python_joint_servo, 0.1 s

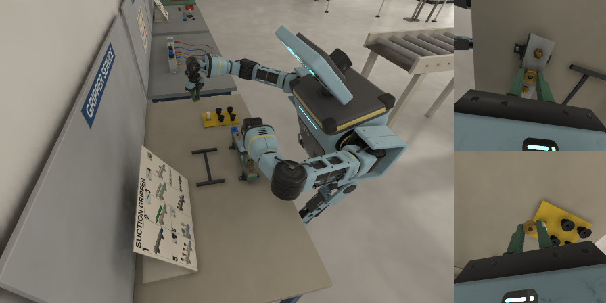R joints 110 51 -76 56 -98 100 -123, 586 -500 146, 0 1 -100, -79 -61 0, 25. L joints 116 16 -95 108 93 -85 7, 398 9 94, 0 0 -100, 100 9 0, 25. Torso joints 448. Base. Camera 655 698 877, -15 -69 -70, -98 21 1
right.servo_j([1.919, 0.891, -1.319, 0.974, -1.711, 1.751, -2.154])
right.gripper.move(0.025)
left.servo_j([2.025, 0.282, -1.655, 1.893, 1.617, -1.491, 0.123])
left.gripper.move(0.025)
torso.move(0.448)
base.move(0.000, 0.000, 0.000)

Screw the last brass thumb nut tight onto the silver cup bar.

right.gripper.move(0.000)
left.servo_j([2.023, 0.283, -1.650, 1.894, 1.615, -1.494, -0.373])
left.gripper.move(0.000)
